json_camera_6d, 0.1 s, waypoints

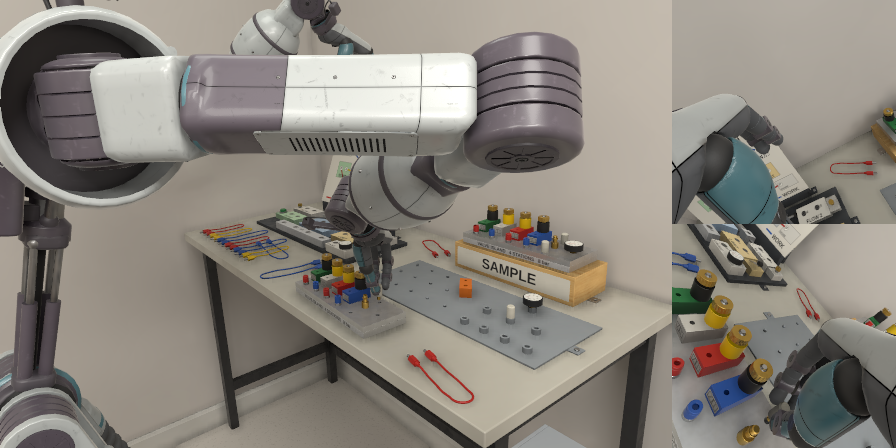R 91 130 1102, 15 93 32, 41 -36 84, 6, tips 21 45 153, 33 71 154, 9 71 154. L 53 -348 1307, 7 96 29, -78 23 -58, 119, tips 22 14 152, 30 -130 154, 6 -130 154. Camera 1372, -7 -96 -29
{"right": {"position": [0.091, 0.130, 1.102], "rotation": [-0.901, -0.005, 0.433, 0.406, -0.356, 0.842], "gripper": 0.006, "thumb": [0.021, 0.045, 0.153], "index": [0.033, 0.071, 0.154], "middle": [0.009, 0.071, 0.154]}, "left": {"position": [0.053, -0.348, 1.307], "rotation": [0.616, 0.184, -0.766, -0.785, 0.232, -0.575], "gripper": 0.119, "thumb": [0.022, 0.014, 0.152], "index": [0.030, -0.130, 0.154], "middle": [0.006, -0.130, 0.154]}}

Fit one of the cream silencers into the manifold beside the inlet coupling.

{"right": {"position": [0.090, 0.135, 1.103], "rotation": [-0.901, -0.001, 0.434, 0.404, -0.368, 0.838], "gripper": 0.000, "thumb": [0.022, 0.054, 0.150], "index": [0.032, 0.067, 0.153], "middle": [0.009, 0.067, 0.153]}, "left": {"position": [0.053, -0.347, 1.306], "rotation": [0.617, 0.187, -0.765, -0.783, 0.245, -0.572], "gripper": 0.119, "thumb": [0.022, 0.014, 0.152], "index": [0.030, -0.130, 0.154], "middle": [0.006, -0.130, 0.154]}}
